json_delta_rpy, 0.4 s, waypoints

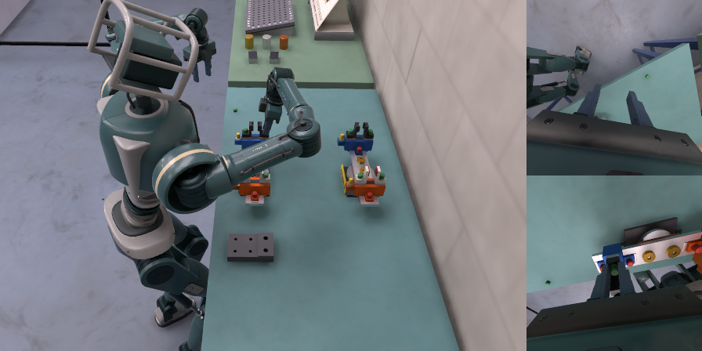R 430 43 148, -18 11 -98, -52 -86 0, 15. L 336 334 230, 1 -1 -100, 96 27 0, 47. Base. Camera -212 -964 1110, 38 60 -70, 85 -52 2

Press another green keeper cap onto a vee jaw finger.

{"right": {"position": {"x": -0.2, "y": 0.0, "z": -0.9}, "rotation": {"roll": -0.2, "pitch": 0.1, "yaw": 0.0}, "grip": 0.00}, "left": {"position": {"x": 1.0, "y": 0.3, "z": 0.0}, "rotation": {"roll": 0.0, "pitch": 0.1, "yaw": 0.0}}, "base": {"forward": 0.1, "left": 0.1, "turn_left": 0.0}}
